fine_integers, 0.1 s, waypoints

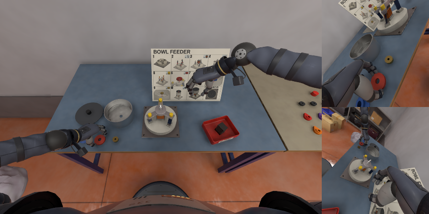R 522 -163 218, 0 1 -100, 17 99 1, 31, tips 15 24 125, 23 70 125, 7 70 125, -10 40 66, -21 39 59. L 388 314 16, 0 0 -100, -87 49 0, 47, tips 15 -15 124, 24 -77 125, 6 -77 125, -10 -41 58, -21 -40 53. Base. Head 0 55. Camera 122 0 678, 57 0 -82, 0 -100 0
52198,-16309,21767,-2702,-31293,-115,3076,1547,2393,12450,2339,6966,12533,665,6974,12487,-954,4000,6589,-2092,3889,5934,38800,31372,1566,-15789,27143,57,4686,1529,-1503,12419,2386,-7702,12528,615,-7676,12510,-974,-4052,5775,-2115,-4007,5311,0,0,0,-10,9590

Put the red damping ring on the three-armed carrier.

52122,-16331,21771,-2877,-31224,-56,3058,1564,2424,12451,2329,6919,12527,667,6978,12485,-958,4008,6575,-2103,3941,5909,38895,30387,4475,-15944,27032,81,3240,1604,-2831,12253,2351,-6873,12402,612,-6953,12362,-991,-4066,5740,-2068,-4022,5255,7,1,-10,-5,9464
